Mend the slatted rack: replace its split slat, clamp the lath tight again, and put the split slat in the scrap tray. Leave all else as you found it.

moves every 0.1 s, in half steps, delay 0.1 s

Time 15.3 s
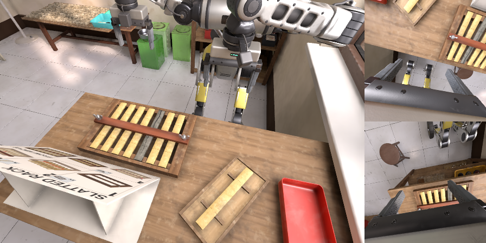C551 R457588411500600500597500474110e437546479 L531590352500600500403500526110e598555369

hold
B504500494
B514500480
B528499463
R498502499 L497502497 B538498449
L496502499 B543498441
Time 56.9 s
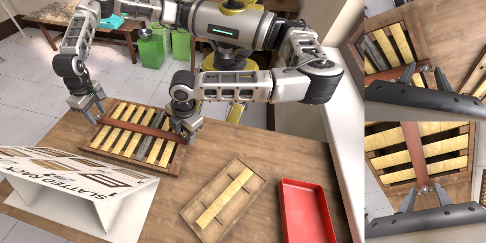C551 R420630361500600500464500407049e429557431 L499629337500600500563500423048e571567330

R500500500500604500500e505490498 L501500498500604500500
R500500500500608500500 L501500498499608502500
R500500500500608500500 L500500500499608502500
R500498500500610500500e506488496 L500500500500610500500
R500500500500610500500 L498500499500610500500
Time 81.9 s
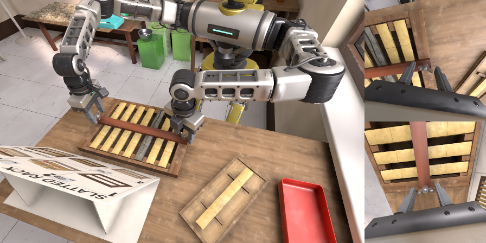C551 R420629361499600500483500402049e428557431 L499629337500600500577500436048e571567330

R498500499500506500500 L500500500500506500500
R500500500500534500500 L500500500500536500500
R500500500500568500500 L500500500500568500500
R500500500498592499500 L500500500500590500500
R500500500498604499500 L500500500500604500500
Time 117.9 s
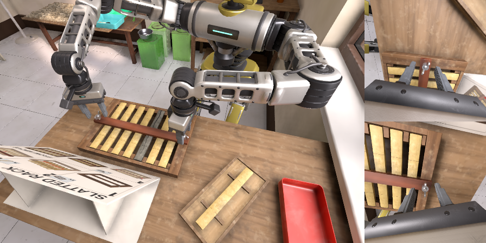C551 R420628361500600500400500500049e431553430 L500628337500600500451500413048e571570330

R500500500500608500500 L500498500500608500500
R498500499500610500500 L500500500500608500500
R500500500500610500500 L500502500500610500500
R500500500500608500500e503494497 L500500500500610500500
R500500500500606500500e497502501 L500500500500608500500
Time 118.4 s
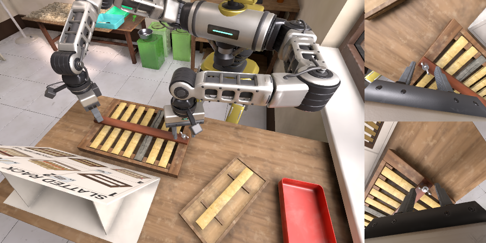C551 R420628361500600500449500586049e434548428 L500628337500600500400500499048e571572329

R500502500500600500500 L500500500500598500500
R502500501500584500500e499502502 L500500500500584500500
R502498501500550500500 L500500500500550500500
hold
L500500500500502500500
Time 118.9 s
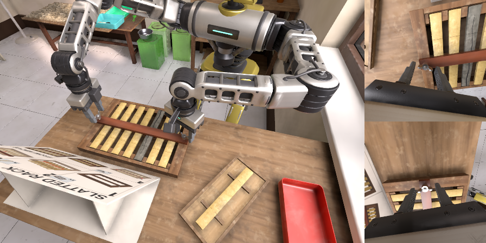C551 R420628361500600500518500598049e433549428 L499628337500600500423500564048e571573329

hold
hold
R500500500500500500485 L500500500500500500485
hold
hold
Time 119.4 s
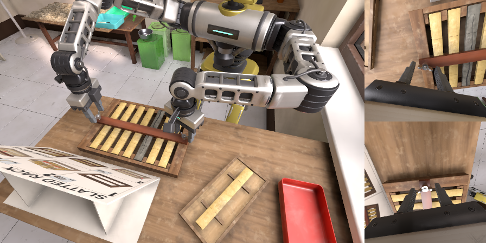C551 R420628361500600500518500598037e433548428 L500628337500600500424500565048e571573329

hold
hold
hold
hold
hold
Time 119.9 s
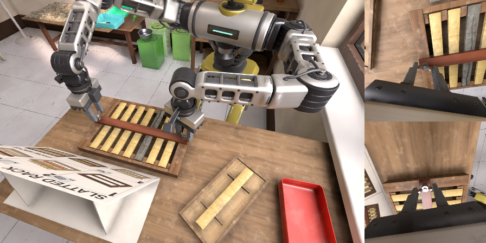C551 R420628361500600500518500598037e433548428 L500628337500600500424500565036e571573329

R500500500500494500500 L500500500500494500500
R500500500500464500500 L500500500500464500500
R500500500500432500500 L500500500500432500500e499490502
R500502500500410500500 L500500500500410500500
R500502500500398500500 L500500500500396500500
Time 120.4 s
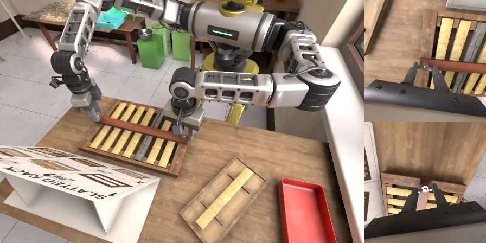C551 R420628361500600500482500598037e433550429 L499628337500600500406500534036e571572329

R500502500500392500500 L501500498500392500500
R500502500500390500500e487516508 L501498498500392500500
R498502499500390500500 L501498498501390498500
R498502499500392500500 L500500500501390498500
R500502500500392500500 L500502500500392500500
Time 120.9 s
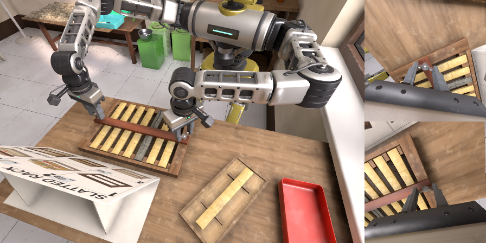C551 R420628361500600500406500535037e430554430 L499628337500600500423500436036e571570330

R500502500500390500500e492516505 L500500500500392500500
R500500500500390500500 L500500500500390500500
R500500500500392500500 L500500500500390500500
R500500500500392500500e500498500 L500500500500390500500
R500500500502392501500 L500500500500392500500
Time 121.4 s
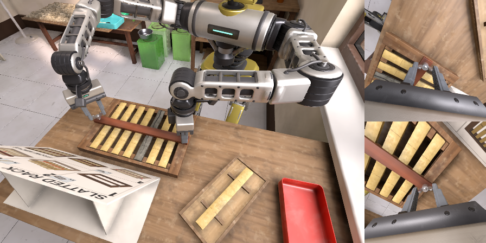C551 R420628361500600500422500437037e429557431 L499628337500600500516500401036e571569330

R500500500502400501500 L500500500500402500500
R500500500500416500500e502496501 L500500500500416500500
R500500500500450500500 L500500500500450500500
hold
R500500500500498500500
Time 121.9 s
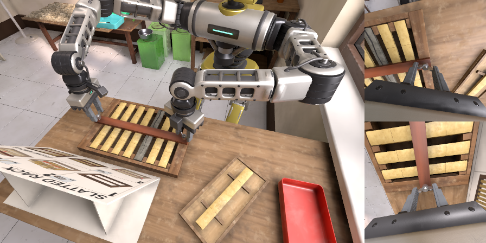C551 R420628361499600500483500402037e429556431 L499628337500600500577500436036e571567330

hold
R500500500500500500515 L500500500500500500515
R500500500500500500512 L500500500500500500512
hold
hold
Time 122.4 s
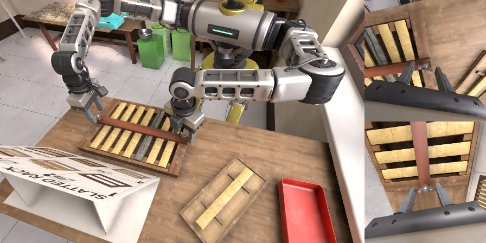C551 R420628361499600500483500401049e429556431 L499628337500600500576500436048e571567330

R500500500500506500500 L500500500500506500500
R500500500500536500500 L500500500500534500500
R500500500500568500500 L500500500500568500500
R500500500500590500500 L500500500500590500500
R500500500500604500500 L500500500500602500500
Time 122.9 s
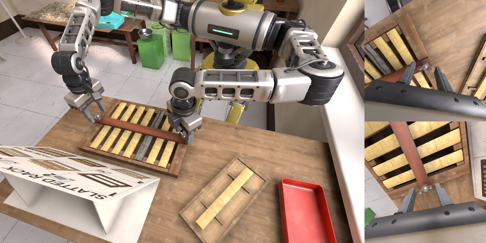C551 R420628361500600500457500410049e429555430 L499628337500600500557500418048e571568330

R500498500498608499500 L500500500500608500500
R500500500498608499500e505490498 L500500500500610500500
R500500500500610500500 L500502500500610500500
R500500500500610500500 L498502499500610500500
R500500500500608500500 L500500500500608500500
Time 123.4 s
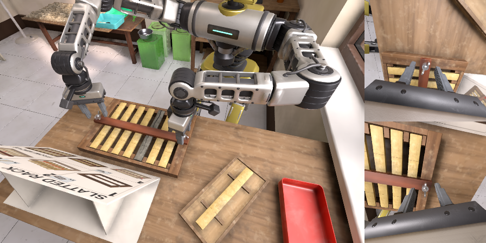C551 R420628361500600500400500500049e432551429 L499628337500600500451500413048e571570330

R500502500500608500500e509488493 L500498500500608500500e502498501
R498500499500610500500e503496497 L502500501500610500500
R500498500500610500500e501498498 L502500501500610500500
R500500500500610500500e500502500 L500500500500610500500
R500500500500608500500e500502500 L500500500500608500500
